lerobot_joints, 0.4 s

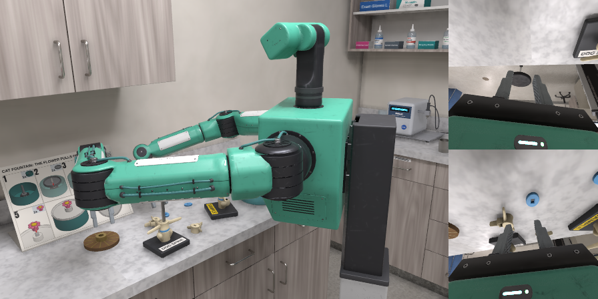R joints 82 24 -100 60 120 -89 -117, 645 -142 65, -47 29 -83, -51 -86 0, 42. L joints 87 27 -94 77 93 -111 -171, 623 204 155, -34 31 -89, -67 -74 0, 38. Torso joints 756. Base. Camera -117 1036 679, 36 -89 -28, -93 -37 -3
{"right_j1.pos": 81.8, "right_j2.pos": 24.5, "right_j3.pos": -99.9, "right_j4.pos": 60.3, "right_j5.pos": 120.5, "right_j6.pos": -88.8, "right_j7.pos": -117.2, "right_grip.pos": 38, "left_j1.pos": 87.5, "left_j2.pos": 26.6, "left_j3.pos": -93.7, "left_j4.pos": 76.9, "left_j5.pos": 92.5, "left_j6.pos": -111.5, "left_j7.pos": -171.4, "left_grip.pos": 34, "t1.pos": 755.7, "forward.pos": 0.0, "left.pos": 0.0, "turn_left.pos": 0.0}

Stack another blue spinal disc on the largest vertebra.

{"right_j1.pos": 80.4, "right_j2.pos": 26.3, "right_j3.pos": -99.6, "right_j4.pos": 58.0, "right_j5.pos": 121.0, "right_j6.pos": -90.2, "right_j7.pos": -120.3, "right_grip.pos": 38, "left_j1.pos": 87.4, "left_j2.pos": 26.6, "left_j3.pos": -93.7, "left_j4.pos": 76.9, "left_j5.pos": 92.5, "left_j6.pos": -111.4, "left_j7.pos": -171.4, "left_grip.pos": 34, "t1.pos": 756.2, "forward.pos": 0.0, "left.pos": -0.1, "turn_left.pos": 0.0}
